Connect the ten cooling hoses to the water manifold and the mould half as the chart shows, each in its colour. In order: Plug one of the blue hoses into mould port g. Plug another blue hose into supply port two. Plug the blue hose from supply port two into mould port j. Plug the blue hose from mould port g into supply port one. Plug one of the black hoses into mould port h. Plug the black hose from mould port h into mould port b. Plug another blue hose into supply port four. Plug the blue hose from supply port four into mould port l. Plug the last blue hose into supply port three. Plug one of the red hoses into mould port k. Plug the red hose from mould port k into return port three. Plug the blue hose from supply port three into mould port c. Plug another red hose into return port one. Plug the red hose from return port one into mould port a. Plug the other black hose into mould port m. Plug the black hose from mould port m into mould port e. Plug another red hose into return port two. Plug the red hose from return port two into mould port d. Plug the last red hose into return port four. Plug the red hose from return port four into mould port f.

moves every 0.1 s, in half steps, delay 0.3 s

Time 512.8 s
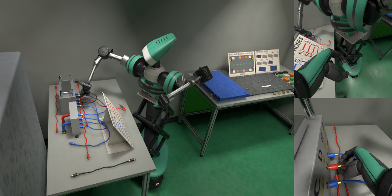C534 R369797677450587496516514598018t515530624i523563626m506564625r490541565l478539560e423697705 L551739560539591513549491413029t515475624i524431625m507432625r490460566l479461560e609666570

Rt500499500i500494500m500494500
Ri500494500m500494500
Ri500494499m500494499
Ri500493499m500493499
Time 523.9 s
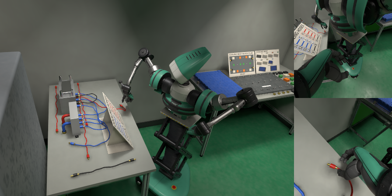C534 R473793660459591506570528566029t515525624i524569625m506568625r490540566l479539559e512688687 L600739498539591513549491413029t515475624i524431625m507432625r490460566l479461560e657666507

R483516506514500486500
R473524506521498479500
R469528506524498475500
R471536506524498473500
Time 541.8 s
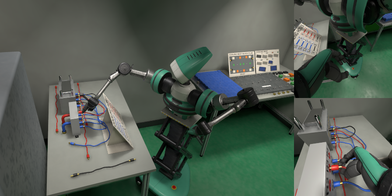C534 R395779599443582494515517597003t512532624i524548625m508552626r490541561l479540555e471693622 L601739498539591513549491413029t515475624i524431625m507432625r490460566l479461560e657666507

R477504489
hold
hold
hold
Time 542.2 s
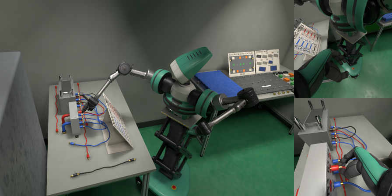C534 R394779599442581494514517597003t512531624i524547625m507552626r490541561l479540555e471693622 L601739498539591513549491414029t515475624i524431625m507432625r490460566l479461560e657666507

R492508497
R504514501t503507499i500502501m499497498r500500501l500499501
R504514501t502503500i501509502m499505499r500500502l500499503
Rt501500500i501513501m499510499r500498503l500499504
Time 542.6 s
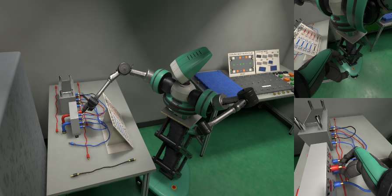C534 R394779599442581494514517597003t513531624i524547625m508552627r490541561l479540555e471693623 L601739498539591513549491413029t515475624i524431625m507432625r490460566l479461560e657666507

R500508502i500511499m499510499r500499503l501499503
Rt501499500i499511498l500500502
Ri499506499m500503500r500500502
R502498500i500502500r500501501
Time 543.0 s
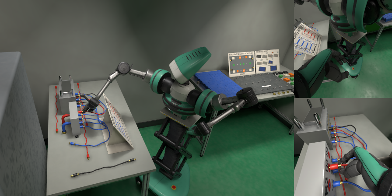C534 R395781599442581494514518597013t515531624i524558626m507561625r490540564l479539559e471692623 L599739498539591513549491414029t515475624i524431625m507432625r490460566l479461560e657666507

hold
hold
Rt500506500i500496500m500495500
Ri500496500
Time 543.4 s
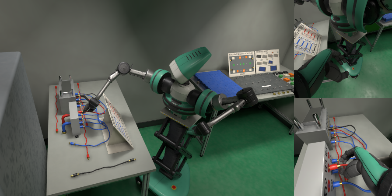C534 R395781599441581494514518597018t515530625i524564625m507564625r490540566l478539560e471692623 L600739498539591513549491413029t515475624i524431625m507432625r490460566l479461560e657666507

Rt500506500i500495500m500494500
Rt500499500i500495500m500494500
Rt500499499i500495500m500494500
Ri500495500m500494500
